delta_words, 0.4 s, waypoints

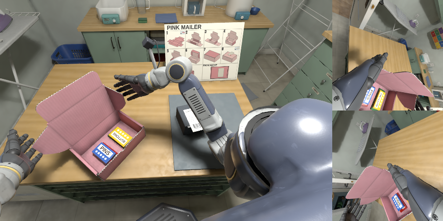R -176 378 354, -82 24 -51, -32 54 78, 30, tips 55 104 75, 27 144 97, 4 154 102, -18 145 97, -40 123 85. L -332 382 225, 37 24 90, 82 -53 -20, 30, tips 56 -104 74, 27 -144 97, 5 -154 102, -18 -145 97, -41 -125 83. Base. Head -32 52. Camera 1471, 0 79 62, 100 0 0

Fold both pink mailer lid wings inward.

R left 24 near 6 tipaway 0 close 1t500500500m500499500r500500500l500500500 L away 1 ccw 1 open 1t500500500i500500499m500500500r500501501l500500500 B500500500 E500500
